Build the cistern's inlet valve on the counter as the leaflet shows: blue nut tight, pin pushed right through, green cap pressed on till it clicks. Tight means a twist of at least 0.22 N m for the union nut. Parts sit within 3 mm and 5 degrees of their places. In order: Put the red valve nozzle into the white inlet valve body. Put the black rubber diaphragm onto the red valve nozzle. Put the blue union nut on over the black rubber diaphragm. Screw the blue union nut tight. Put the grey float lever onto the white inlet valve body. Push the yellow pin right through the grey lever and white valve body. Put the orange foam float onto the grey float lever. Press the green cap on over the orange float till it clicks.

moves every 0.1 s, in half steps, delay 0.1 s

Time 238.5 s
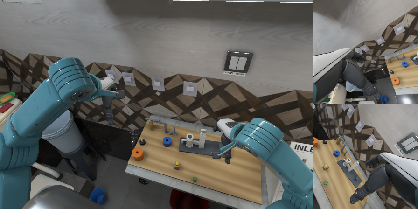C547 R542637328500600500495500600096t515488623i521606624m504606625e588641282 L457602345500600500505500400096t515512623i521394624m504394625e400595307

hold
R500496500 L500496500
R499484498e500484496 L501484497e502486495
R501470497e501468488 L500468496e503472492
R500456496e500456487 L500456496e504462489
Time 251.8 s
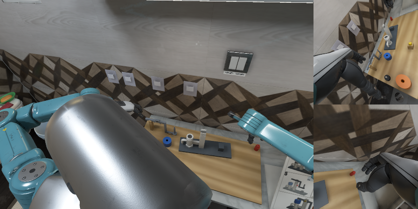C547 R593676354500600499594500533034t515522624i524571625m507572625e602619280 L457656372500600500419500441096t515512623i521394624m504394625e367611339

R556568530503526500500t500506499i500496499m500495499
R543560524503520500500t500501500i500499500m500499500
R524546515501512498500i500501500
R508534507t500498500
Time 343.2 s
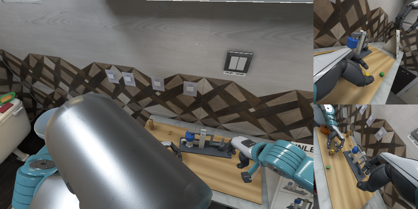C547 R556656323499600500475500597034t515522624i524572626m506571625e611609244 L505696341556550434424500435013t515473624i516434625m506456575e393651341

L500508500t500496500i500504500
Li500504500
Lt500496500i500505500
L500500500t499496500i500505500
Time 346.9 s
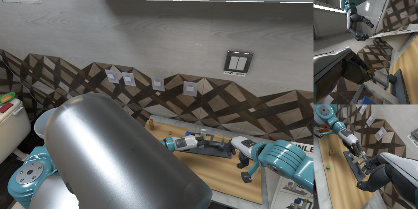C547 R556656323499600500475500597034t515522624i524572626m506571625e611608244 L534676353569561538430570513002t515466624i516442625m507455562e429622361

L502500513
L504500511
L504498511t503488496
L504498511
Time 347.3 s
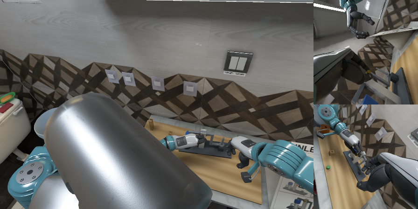C547 R556656323499600500475500597034t515522624i524572626m506571625e611608244 L535676355569561538431571513002t515466624i516442625m507455562e429622361

L502500513
L502500513
L501500511
L502500510
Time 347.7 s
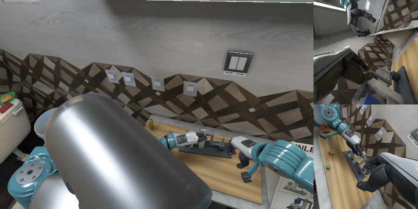C547 R556656323499600500475500597034t515522624i524572626m506571625e611608244 L535676357569561539431571513002t517466624i516442625m507455562e428622361

L504500511
L502500510
L500500506
L500500503t500488496
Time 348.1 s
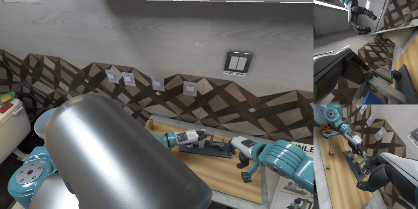C547 R556656323499600500475500597034t515522624i524572626m506571625e611608244 L536676360570561539431571513002t517466624i516442625m507455562e428622361

hold
hold
Lt500492498i501508497
L500500500502498501500t500498500i500502500
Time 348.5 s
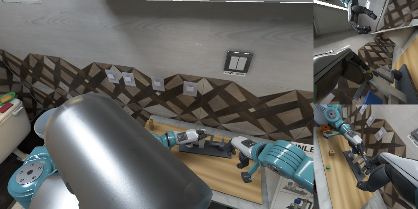C547 R556656323499600500475500597034t515522624i524572626m506571625e611608244 L536676360569561538431571513002t516466624i516442625m507455562e428622361

Lt500501500i500499500
Lt500501500i500499500
Lt501502500i500498500
L500500500t501502500i500498500
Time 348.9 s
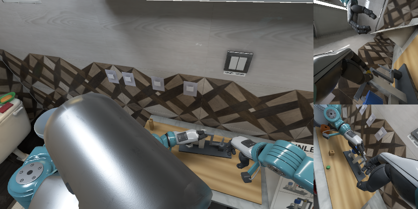C547 R556656323499600500475500597034t515522624i524572626m506571625e611608244 L536676360569561539430570513005t516468624i516440626m507455562e429622361

L498500499t500507500i499492500m500500502
L495496496t499509500i499489500m500503504
L485486492m500501505
L470476489t499504500m500501507
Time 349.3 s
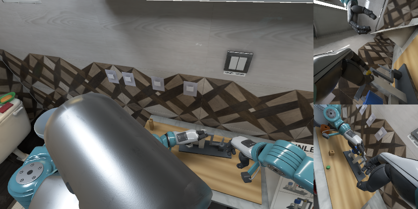C547 R556656323499600500475500597034t515522624i524572626m506571625e611608244 L535675359569561539430570513016t516475624i515432626m507457565e427621361

L443470495492494506500m500500506e454458510
L422466504483486517500m499500506
L409468513477482523500m499500502
L402472520475480526500m500500502
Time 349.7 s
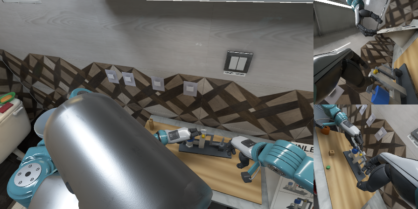C547 R556656323499600500475500597034t515522624i524572626m506571625e611608244 L521669359561569538425566503020t515477624i515428626m506457573e415609363

L399472523472478526500
L401472522472478526500
L406474519473480527500e460386473
L419480519477482523500e487378470
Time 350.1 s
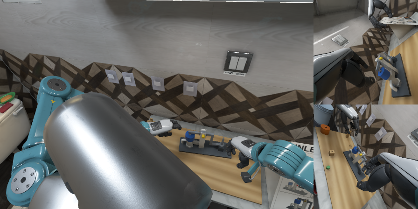C547 R556656323499600500475500597034t515522624i524572626m506571625e611609244 L499664363542585531416549479020t515477624i515428626m507457574e401590359

L453488517487488512500e497422479
Le502472491
L496502502
L500502500500500503500
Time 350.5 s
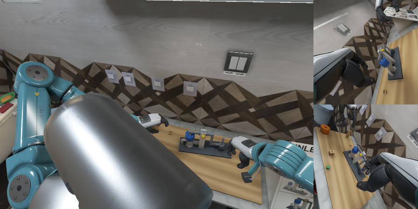C547 R556656323499600500475500597034t515522624i524572626m506571625e611609244 L491662365534590526414541469020t515477624i515428626m507457574e400580356

hold
hold
L499500502
B498506500
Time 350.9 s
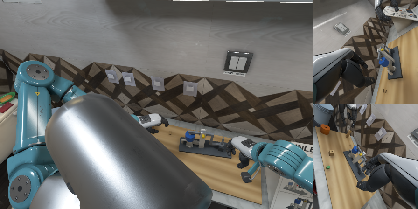C547 R556656323499600500475500597034t515522624i524572626m506571625e611609244 L491662365533591526414540470020t515477624i515428626m507457574e401579356

B494518500
B490532500
B487544500
B484551500
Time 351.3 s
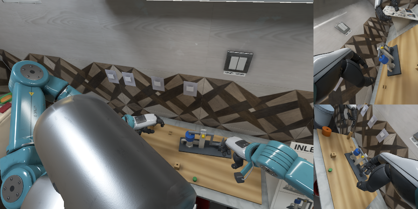C547 R546656324499600500475500597034t515522624i524572626m506571625e597609245 L481662365533591526414540470020t515477624i515428626m507457574e388579357

B483554500
B484551500
B487544500
L503500500 B490533500
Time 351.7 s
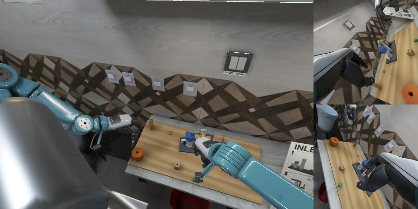C547 R521656324500600500475500597034t515522624i524572626m506571625e574609246 L455662366533591526414540470020t515477624i515428626m507457574e364579358

B494520500
hold
hold
hold
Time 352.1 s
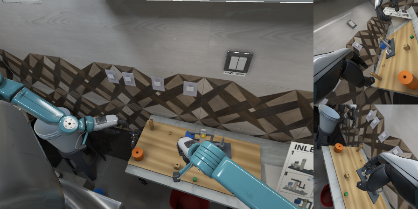C547 R513656325500600500475500597034t515522624i524572626m506571625e568609246 L448662366533591526414540470020t515477624i515428626m507457574e358579358

hold
hold
hold
hold
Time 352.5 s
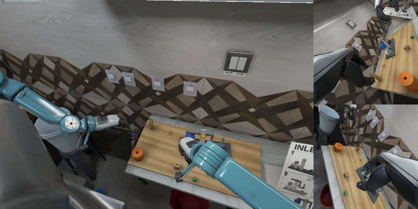C547 R514656325500600500475500597034t515522624i524572626m506571625e568609246 L448662366533591526414540470020t515477624i515428626m507457574e359579358

R485508508m500501500
R466518518t500494500i500506500m500506500
R444532533500502500500t500489500i500511500m500512500
R429540544500504500500t500484500i500516500m500516500
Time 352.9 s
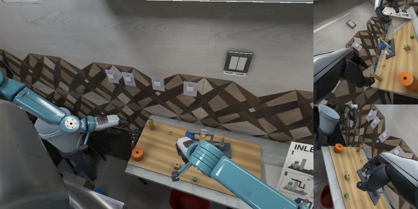C547 R509659327499600500475500597040t515520625i524575626m506574625e568613256 L448662366533591526414540469020t515477624i515428626m507457574e359579358

R421546548t500485500i500514500m500515500
R417546549501504498500
R415546548e452548607
R414546549500502500500
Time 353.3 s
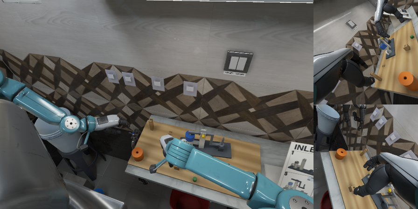C547 R492668338500600500478500598072t515504625i524590626m506591625e560624279 L448662366533591526414540469020t515477624i515428626m507457574e359579358

R415546548500502500500
R415548548500504500500
R415548548
R418546548503502500500e425536561
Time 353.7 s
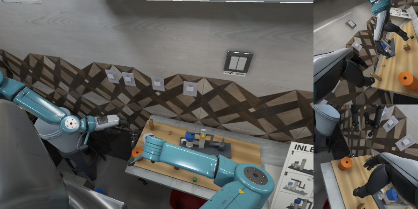C547 R476677346500600499480501598074t515502625i524591626m506591625e548631293 L448662366533591526414540469020t515477624i515428626m507457574e359579358

R428548543503502500500e431530548
R441546536
R466542521502502501500
R489534506
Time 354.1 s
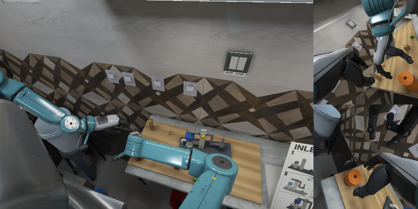C547 R459688356500600500481500598074t515502625i524591626m506591625e531640304 L448662366533591526414540469020t515477624i515428626m507457574e359579358

R500520500
R502506501500500500500
hold
hold
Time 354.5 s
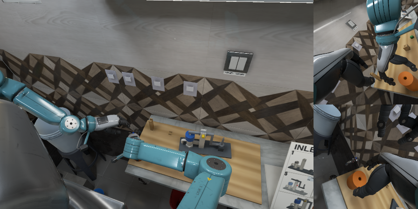C547 R458692356500600500482500598074t515502625i524591626m506591625e531641304 L448662366533591526414540470020t515477624i515428626m507457574e359579358

hold
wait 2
R503500500
hold
hold
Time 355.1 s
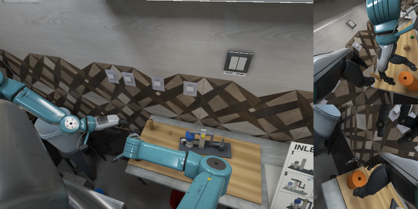C547 R459692356500600500482500598074t515502625i524591626m506591625e531641303 L448662366533591526414540469020t515477624i515428626m507457574e359579358

hold
R498508499t500504500i500496500m500495500
R498516499
R500524500t500504500m500495500
R502526501t500504500i500496500m500495500
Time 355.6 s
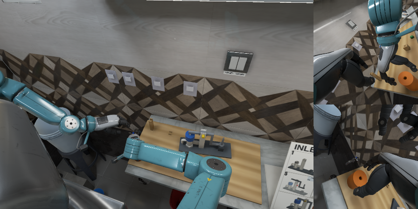C547 R459694356500600500482500598067t515505625i524587626m506587625e531642303 L448662366533591526414540469020t515477624i515428626m507457574e359579358

R501522498t500504500m500495500
R501516498t500504500i500496500m500495500
Rt500504500i500496500m500495500
Rt500504500i500496500m500495500
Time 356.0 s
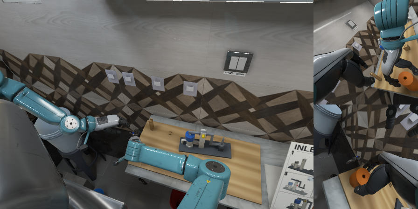C547 R459698356500600500482500598058t515510625i524583626m506582625e531644302 L448662366533591526414540470020t515477624i515428626m507457574e359579358

Rt500504500i500495500m500495500
Rt500504500i500495500m500495500
Rt500499500i500495500m500498500
R500498500t500499500i500494500m500501500
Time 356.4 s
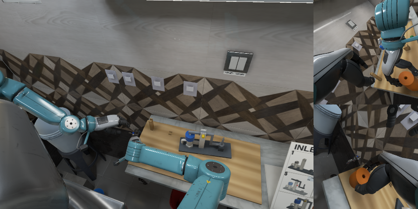C547 R459698356500600500482500598050t515513625i524578626m506577626e531644302 L448662366533591526414540470020t515477624i515428626m507457574e359579358

R500482500t500505499i500498499m500498499
R506462500t501514499i499496499m500494499e511476509
R526442501t501521497i499494499m500491498
R551428502i499491499
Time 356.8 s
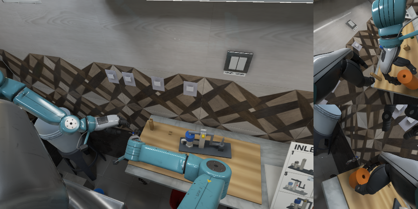C547 R460693356500600500482500598048t515514624i524577625m506576625e533640303 L448662366533591526414540470020t515477624i515428626m507457574e359579358

R570426503t501520497i499489499m500490498
R580430503t501519497i499489498
R582432503
R581430502m500490497e556444464
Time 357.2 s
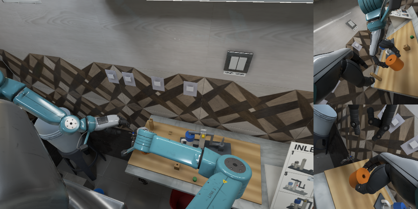C547 R475677357500600500482500598046t515514624i524576626m506575625e546630297 L448662366533591526414540470020t515477624i515428626m507457574e359579358

R581432502e553442461
R582434503e545450457
R584438502
R588442503
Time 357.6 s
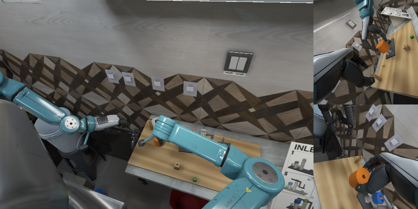C547 R493663358500600500482500598046t515514624i524576625m506575625e557619288 L448662366533591526414540470020t515477624i515428626m507457574e359579358

R592452504
R598462506
R601476506
R605486505
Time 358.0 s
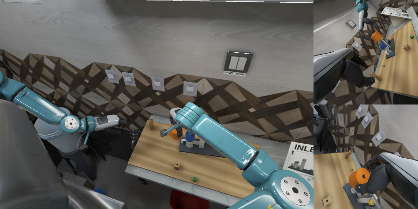C547 R513653359500600500482500598046t515514624i524576625m506575625e563614277 L448662366533591526414540470020t515477624i515428626m507457574e359579358

R606500503
R605510502
R605516502
R602518502e507496474
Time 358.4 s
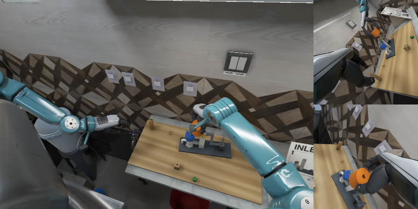C547 R535654360500600500482500598046t515514624i524576625m506575625e566613268 L448662366533591526414540470020t515477624i515428626m507457574e359579358

R599524502e505498483
R591530503e502502489
R570546503e498514496
R544556501e497520500
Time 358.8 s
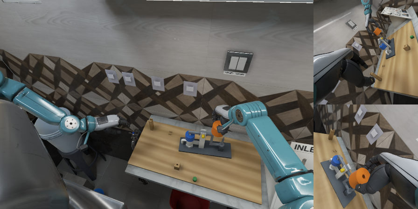C547 R556660361500600500482500598046t515514624i524576625m506575625e566614266 L448662366533591526414540470020t515477624i515428626m507457574e359579358

R521552500e497518500
R507538501
R500518500
R498508499
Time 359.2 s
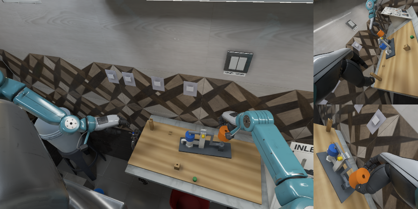C547 R560669361500600500482500598046t515514624i524576625m506575625e566617266 L448662366533591526414540470020t515477624i515428626m507457574e359579358

hold
hold
R502502501501500496500
R502506501502500494500
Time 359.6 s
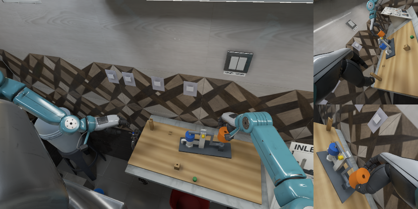C547 R560670361500600500482500598046t515514624i524576625m506575625e566617266 L448662366533591526414540470020t515477624i515428626m507457574e359579358

R502512501501500496500
R500518500
R500528500
R500536500
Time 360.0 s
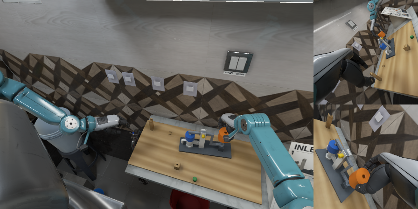C547 R560673361503600501482500598046t515514624i524576625m506575625e565618266 L448662366533591526414540470020t515477624i515428626m507457574e359579358

R500542500
R498544499
R498538499t502520497
R500530500
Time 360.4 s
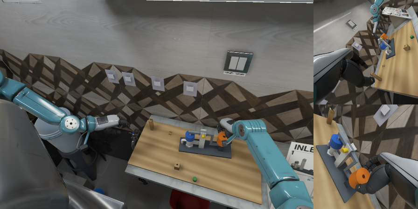C547 R560682361503600500482500598046t515514624i524576625m506575625e564622267 L448662366533591526414540470020t515477624i515428626m507457574e359579358

R500520500
R500512500
R500506500
hold
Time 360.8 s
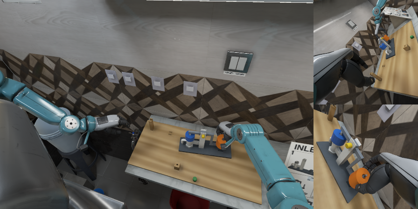C547 R560685361503600501482500598046t516514624i524576625m506575625e564623267 L448662366533591526414540470020t515477624i515428626m507457574e359579358

hold
Rt501510499i499495500m500495499
R500502500499500502500t501500500i500500501m500499500
Rt500499500i500501500m500501500
Rt500499500i500501500m500502500
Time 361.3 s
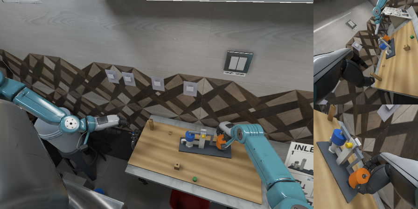C547 R560685361502600500482500598049t516512624i525577626m506576625e564623267 L448662366533591526414540470020t515477624i515428626m507457574e359579358

Rt500499500i500502499m500502500
Rt500498500i500503500m500503500
R502498501t499492500i500509500m500510500
R502492501t499494500m500509500
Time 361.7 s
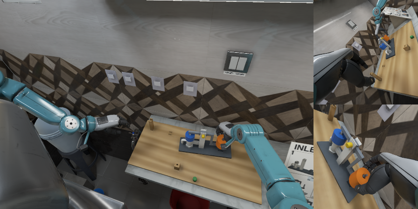C547 R560686361502600500482501598056t516509625i525581626m506581625e564623267 L448662366533591526414540470020t515477624i515428626m507457574e359579358

R500478500t499497500i499506500
R498460499
R497440497t500501500
R495426493
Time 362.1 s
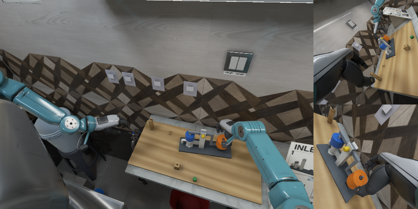C547 R560678361502600500482500598066t515506625i524587626m506587625e565620266 L448662366533591526414540470020t515477624i515428626m507457574e359579358

R482424481502496501500e511466478
R467436468500494503500
R450470451499494502500
R438508440499492502500
